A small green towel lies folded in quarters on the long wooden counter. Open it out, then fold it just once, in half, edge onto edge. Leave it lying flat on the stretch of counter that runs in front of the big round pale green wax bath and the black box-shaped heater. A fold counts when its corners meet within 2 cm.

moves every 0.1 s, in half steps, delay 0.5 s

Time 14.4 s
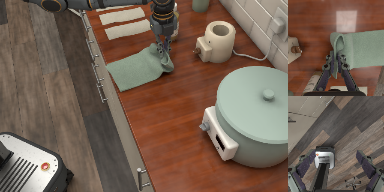C553 R442691284500600500457500410106e369650319 L513691439504600492406501466007e428636447

hold
hold
L496498501499500498513
L496496501500500500533
L496494501
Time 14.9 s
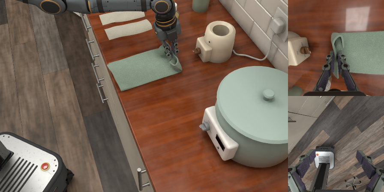C553 R441691284500600500457500410106e369650319 L520697442518598499407516467007e428636446

L496488499502500499527
L493472498
L493456498499498498505
L490444501498490499500
L484448502498482501500
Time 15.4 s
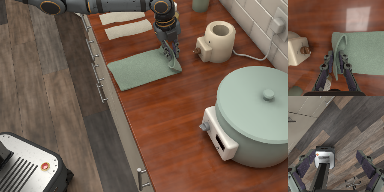C553 R441691284500600500457500410106e369650319 L520697442518598499407517467016e428637446

L476464505496470501500
L472480504494462502500
L468494505494456502500
L468496505494456502500
L469496507494454500500
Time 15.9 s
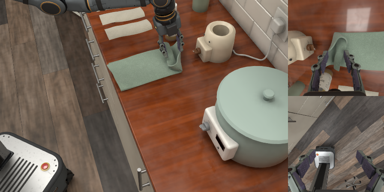C553 R441691284500600500457500410106e369650319 L520689442519598499409518464045e427638447

L469496507494456500500
L468496505494454502500
L468498505494456502500
L470496504492456502500
L470496504492456500500
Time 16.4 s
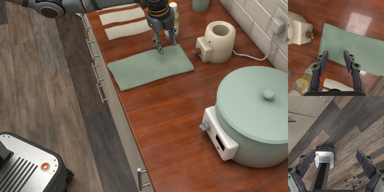C553 R441691284500600500457500410106e369650319 L515686443519598501422515440045e424644451

L471496506494456502500
L468498505494454502500
L468496505494456502500
L468496505494456502503
L471496506494456502500
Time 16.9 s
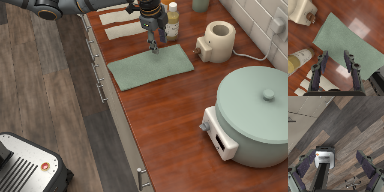C553 R441691284500600500457500410106e369650319 L509686444518598503447512416045e420650455

L470496504494454502500
L470496504494454500500
L470496504494456500500
L468496505494456500500
L471496506494456502500
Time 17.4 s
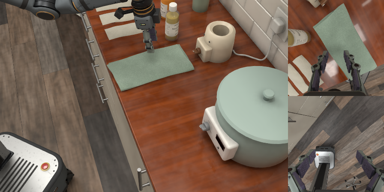C553 R441691284500600500457500410106e369650318 L502685445516599504483507402045e417653460

L474496503494464502500
L480498504496472501500
L488498501496484501500
hold
hold
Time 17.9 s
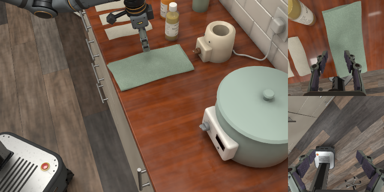C553 R441691284500600500457500410106e369650318 L496685446515599505518502402048e413655464

hold
L498520501497502505500
L500544500494500510500
L500566500493500512500
L502570499493500510500
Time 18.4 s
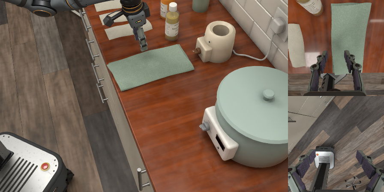C553 R441691284500600500457500410106e369650318 L493685447513599504535500406048e412656467

L500558500
L498538501
L496516499
L496504499
hold
